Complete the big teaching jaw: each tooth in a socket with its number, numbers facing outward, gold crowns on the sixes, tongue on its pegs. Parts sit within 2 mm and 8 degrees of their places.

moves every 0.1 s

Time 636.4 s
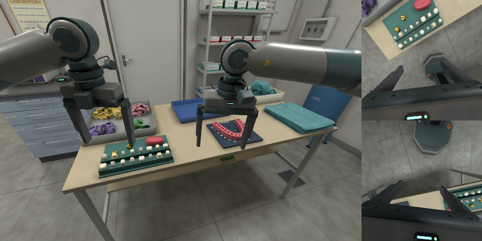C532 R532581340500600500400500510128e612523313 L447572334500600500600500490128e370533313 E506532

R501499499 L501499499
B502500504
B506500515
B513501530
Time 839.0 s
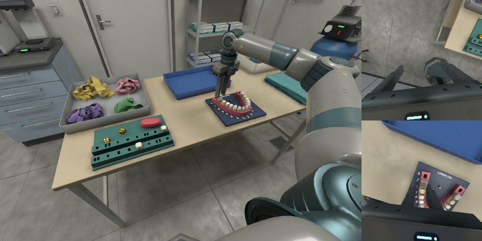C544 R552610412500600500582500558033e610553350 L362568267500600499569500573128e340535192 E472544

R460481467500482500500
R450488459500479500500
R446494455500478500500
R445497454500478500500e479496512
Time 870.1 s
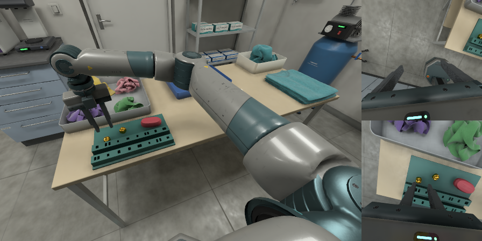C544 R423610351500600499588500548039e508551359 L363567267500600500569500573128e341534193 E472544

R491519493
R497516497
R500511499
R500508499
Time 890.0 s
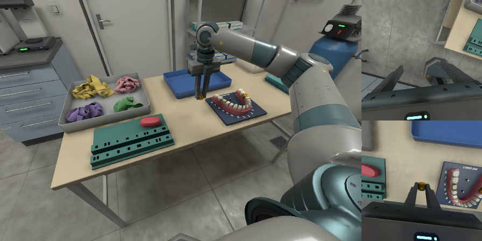C544 R527602396500600500593500536025e600553356 L362566267500600500569500573128e340534192 E472544

R569499525500488500500e535498480
R566502524501488500500e532499481
R560505522501489499500e526500483
R548509516501491499500e520503487
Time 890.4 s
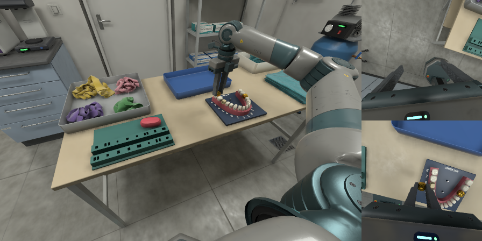C544 R547603404499600499588501548025e611553349 L362567267500600500569500573128e340534192 E472544

R536512511500493499500e514504490
R522513505e509503494
R512512502500498500500
R504510500
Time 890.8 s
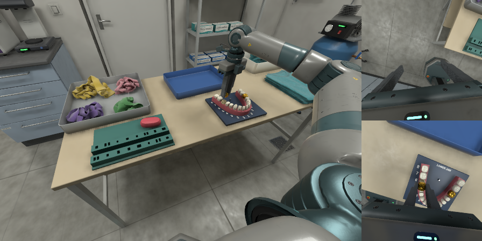C544 R559608408500600499584500554025e616554346 L362567267500600500569500573128e340534192 E472544

R501509499
R500508499501500500500
R500507498
R501505498
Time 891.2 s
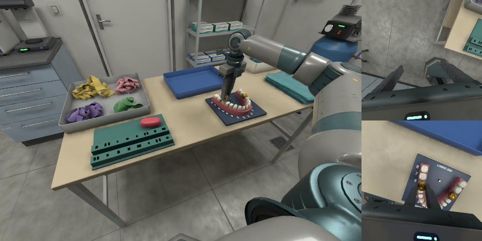C544 R559611408500600500584500555025e616555346 L362567267500600499569500573128e340534192 E472544

R501503498
hold
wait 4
R500499499
R499499499
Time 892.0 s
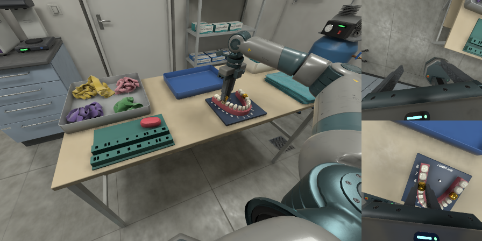C544 R559612407500600500584500555025e617556346 L362567267500600500569500573128e340534192 E472544

hold
hold
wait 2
R500500499
R500502499
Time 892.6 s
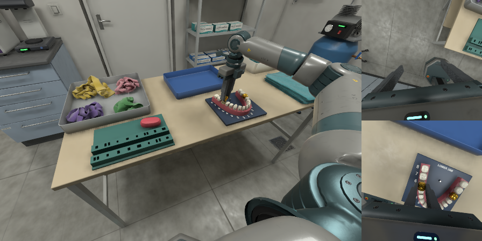C544 R559612407500600500584500555025e616556346 L362567267500600500569500573128e340534192 E472544

R500504499
R500505499
R500505498
R501506498
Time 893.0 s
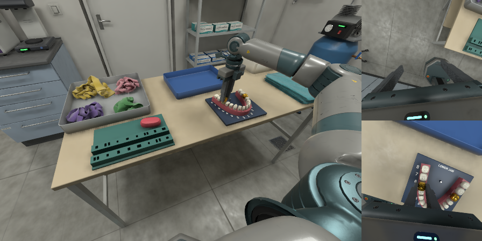C544 R558614407500600500584500555025e617556346 L362567267500600499569500573128e340534192 E472544

R501506498
R501506499
R500506499
R500506499
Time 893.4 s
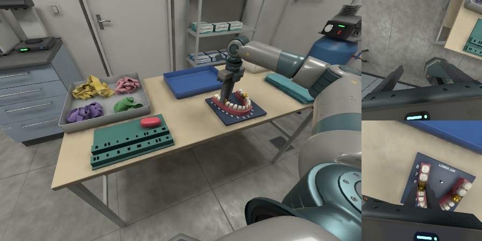C544 R559616407500600500584500555025e617557345 L362567267500600500569500573128e340534192 E472544

R500506499
hold
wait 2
R500499499
hold
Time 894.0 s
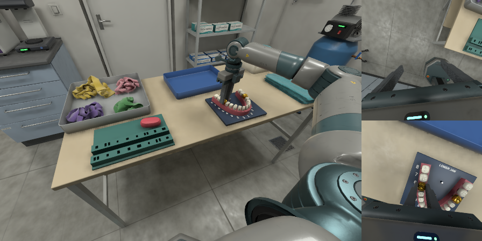C544 R559617407500600500584500555025e617557345 L362567267500600500569500573128e340534192 E472544

hold
hold
R500499499500500500515
R500499499500500500508
hold
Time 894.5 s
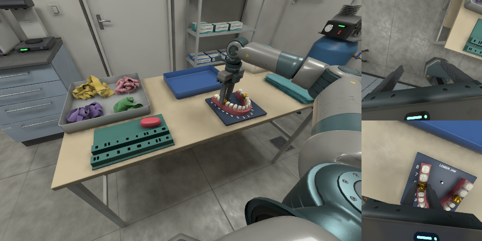C544 R559617407500600500584500555033e617557345 L362567267500600499569500573128e340534192 E472544

hold
hold
R501494499
R501488498500499500500
R498478498500497500500
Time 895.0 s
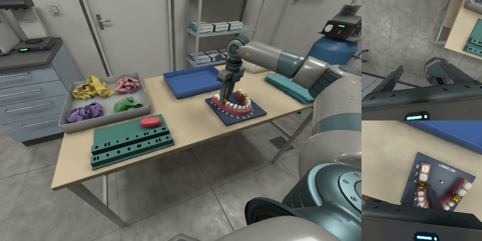C544 R559615407500600500583500555033e617557345 L362567267500600499569500573128e340534192 E472544

R494471498500494500500
R483472494500490500500
R470478489500486500532
R454486483500483500500
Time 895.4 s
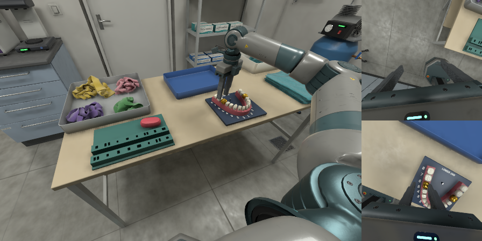C544 R554608406500600500578500563042e614555347 L362567267500600500569500573128e340534192 E472544

R442492479500481500500
R436497477500480500500
R433499476500480500500e461499523
R434499476500479500500
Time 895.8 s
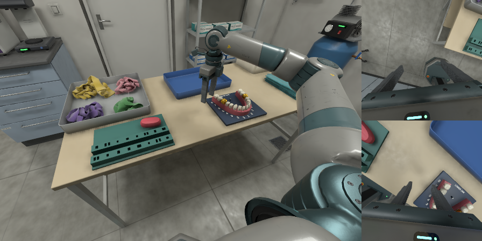C544 R531606398500600500560500580065e604555354 L362567267500600499569500573128e340534192 E472544

R434498477500479500500
R435498478500479501500
R435500478499479501500
R436500478499480501500
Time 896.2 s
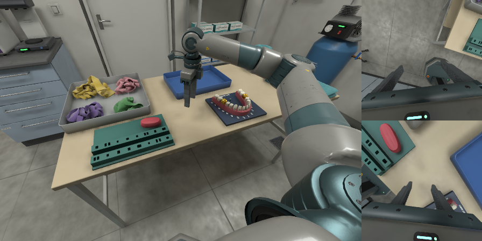C544 R512606392500600500541500591065e589555361 L362567267500600499569500573128e340534192 E472544

R437500477500480500500
R437499476500479500500
R437498474500479501500e445497512
R437500475500479501500
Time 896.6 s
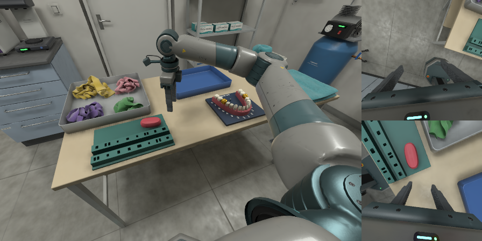C544 R488606383500600500515500599065e572555366 L362567267500600499569500573128e341534192 E472544

R438503476500480501500
R443509479500481500500
R451513481500482500500
R465517486500485501500
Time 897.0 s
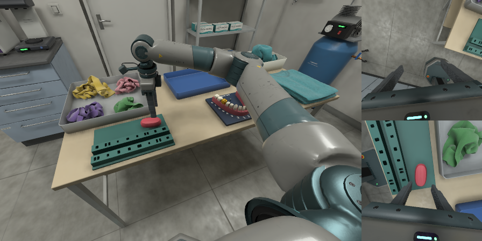C544 R469609377501600500493500600065e554555368 L362567267500600500569500573128e341534192 E472544

R479520491500489501500
R491518495
R498513497500497501500
R500509498
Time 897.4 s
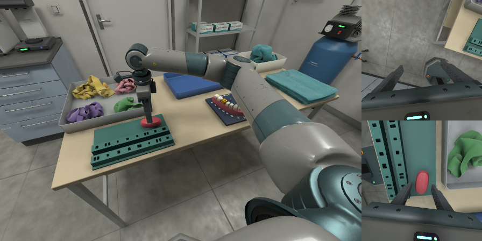C544 R465615375500600500486500599065e549558368 L362567267500600500569500573128e341534192 E472544

R501507499
R501505500
R501503500
hold
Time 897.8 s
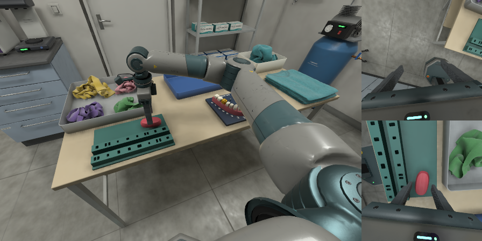C544 R465617375500600500485500599065e549560368 L362567267500600500569500573128e341534192 E472544

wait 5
R502500500
hold
hold
hold
R502503500500500500503
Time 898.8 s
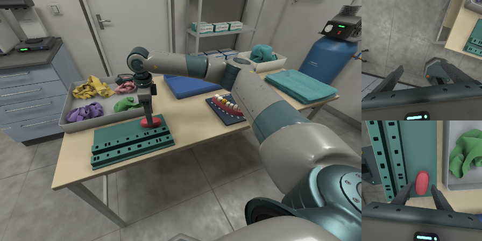C544 R465617375500600500485500599065e550560368 L362567267500600500569500573128e341534192 E472544

R502508501
R501517502500500500495
R500523501
R500522500
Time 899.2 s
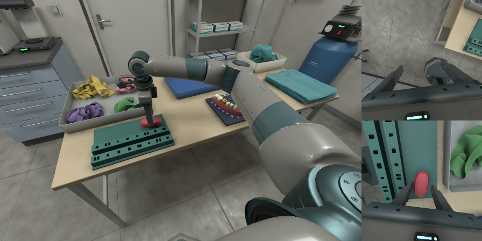C544 R465622376500600499485501599063e550562367 L362567267500600500569500573128e341534192 E472544

R501515500
hold
hold
hold
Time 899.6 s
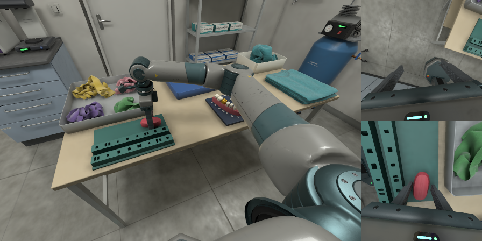C544 R465626376500600500485500599063e550565367 L362567267500600500569500573128e341534192 E472544

R501500499501500500460
R501500499501500500460
R501500499500500500460
R502500500500500500490
